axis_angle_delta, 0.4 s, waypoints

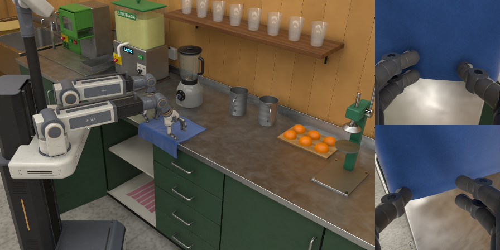R 636 119 951, 40 23 -89, 64 63 45, 47, tips 0 -37 147, 12 27 147, -12 27 147. L 471 335 919, 1 0 -100, -73 -68 -1, 40, tips 0 30 145, 12 -28 147, -12 -28 147. Camera 628 -1809 2073, 2 87 -49, 100 -2 1

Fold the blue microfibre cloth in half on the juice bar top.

right position: 1.6 0.7 -0.4; rotation: -0.47 0.88 0.00 15.3; gripper: 4.0; thumb: 0.0 0.8 -0.1; index: 0.0 0.0 0.0; middle: 0.0 0.0 0.0
left position: -0.1 0.0 -0.2; rotation: -0.34 0.92 0.17 0.3; gripper: 4.2; thumb: 0.0 0.1 0.0; index: 0.0 0.0 0.0; middle: 0.0 -0.1 0.1
